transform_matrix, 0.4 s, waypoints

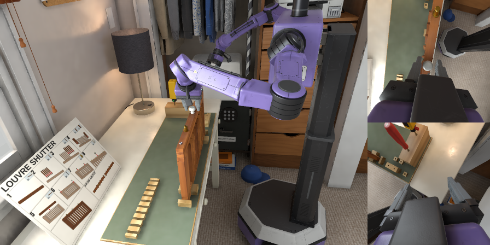R 532 -210 202, 32 50 -81, 76 -64 -9, 94. L 382 389 290, 9 -42 -90, -97 -22 0, 37. Base. Camera 5 1208 746, 40 -77 -50, -91 -41 -9
right matrix: 0.564 0.762 0.320 0.532 0.583 -0.641 0.499 -0.210 0.585 -0.095 -0.805 0.202; gripper: 0.094
left matrix: 0.203 -0.975 0.091 0.382 -0.881 -0.222 -0.417 0.389 0.427 0.004 -0.904 0.290; gripper: 0.037
base: 0.000 0.000 0.000

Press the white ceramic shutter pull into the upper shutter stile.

right matrix: 0.564 0.761 0.320 0.532 0.583 -0.641 0.499 -0.210 0.585 -0.095 -0.805 0.202
left matrix: 0.203 -0.975 0.091 0.383 -0.881 -0.222 -0.417 0.389 0.427 0.004 -0.904 0.354; gripper: 0.077
